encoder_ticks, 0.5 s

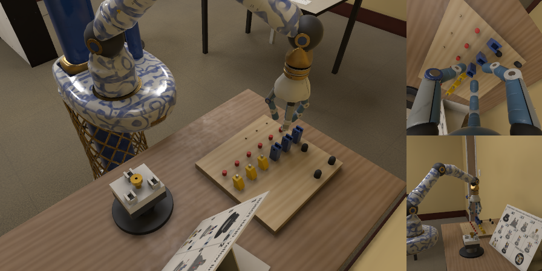R joints -29 40 -4 78 3 62 17, 546 246 138, -1 -1 -100, 99 15 -1, 35, tips 0 -25 147, 22 13 146, -22 13 147. Torso joints 570. Base. Camera 873 -322 704, -54 45 -71, 66 75 -2
1714,2508,2004,2940,2080,2751,2236,35,0,-25,147,22,13,146,-22,13,147,570,0,0,2048

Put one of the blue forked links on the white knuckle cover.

1696,2633,2066,2781,2034,2779,2065,35,0,-26,147,22,13,147,-23,13,146,571,0,0,2048
